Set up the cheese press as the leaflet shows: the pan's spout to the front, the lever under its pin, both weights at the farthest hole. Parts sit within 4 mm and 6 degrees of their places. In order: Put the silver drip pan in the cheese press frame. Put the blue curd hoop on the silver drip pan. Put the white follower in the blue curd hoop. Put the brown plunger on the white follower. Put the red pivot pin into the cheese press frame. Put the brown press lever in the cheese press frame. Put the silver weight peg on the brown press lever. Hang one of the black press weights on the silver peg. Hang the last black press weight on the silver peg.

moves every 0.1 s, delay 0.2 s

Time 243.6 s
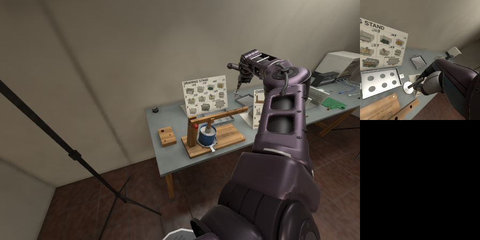C542 R591581409499600505558497582000t514533604i513548605m506538553r491536547l482535543e574537318 E462542

R518507479
R515508481e525528483
R511510484t500510497
R507511488
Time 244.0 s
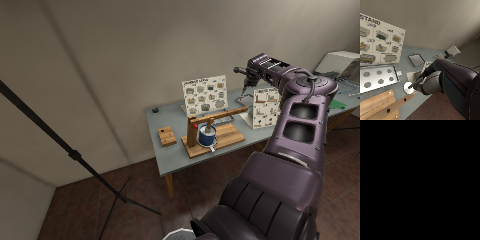C542 R598584403499600506558496582000t514533604i513548605m506538553r491536547l482535543e584543311 E462542

R504511491500500500500
R502510493
R501508495
R501505496
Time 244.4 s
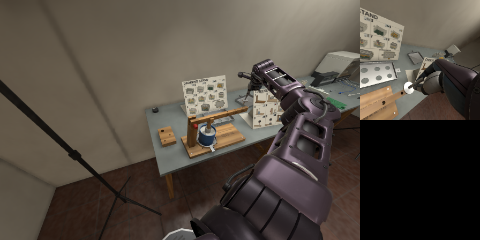C542 R601588399499600506558496582000t513533604i513548605m506538553r491536547l482535543e587557309 E462542

hold
hold
hold
hold
